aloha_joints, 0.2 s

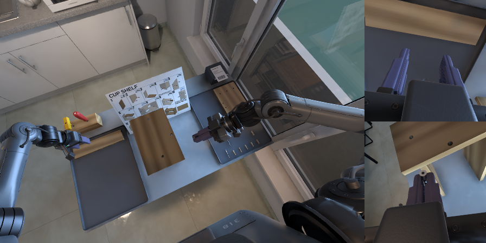R joints 14 72 -43 130 -38 9 54, 313 -131 361, 7 83 -55, 96 -20 -17, 6. L joints 53 38 -62 49 -70 -20 90, 557 384 171, 4 -6 -100, 1 -100 6, 47. Torso joints 660. Base. Camera 209 -21 965, 30 -13 -94, -40 -92 0
[0.920, 0.662, -1.076, 0.854, -1.219, -0.341, 1.565, 0.50, 0.248, 1.262, -0.755, 2.274, -0.670, 0.160, 0.951, 0.06, 0.660, 0.000, 0.000, 0.000]

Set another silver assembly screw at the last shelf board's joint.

[0.919, 0.662, -1.076, 0.854, -1.219, -0.340, 1.565, 0.50, 0.279, 1.139, -0.779, 2.264, -0.686, 0.144, 0.861, 0.05, 0.660, 0.000, 0.000, 0.000]
